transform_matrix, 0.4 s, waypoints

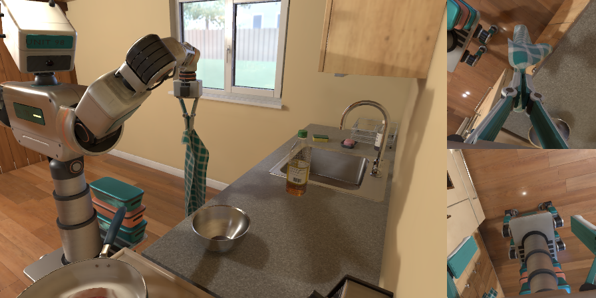R 418 18 1143, 0 0 -100, 0 -100 0, 144. L -247 439 1199, 0 0 -100, -38 93 0, 2. Camera 565 1110 1499, -79 -50 -35, -54 84 1
right matrix: 1.000 -0.001 -0.001 0.418 -0.001 -1.000 0.000 0.018 -0.001 0.000 -1.000 1.143; gripper: 0.144
left matrix: -0.926 -0.377 -0.001 -0.247 -0.377 0.926 0.000 0.439 0.001 0.001 -1.000 1.199; gripper: 0.002

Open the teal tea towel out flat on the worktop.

right matrix: 1.000 -0.001 -0.002 0.418 -0.001 -1.000 0.000 0.018 -0.002 0.000 -1.000 1.143
left matrix: -0.658 -0.753 -0.001 -0.246 -0.753 0.658 0.000 0.444 0.001 0.001 -1.000 1.185; gripper: 0.001
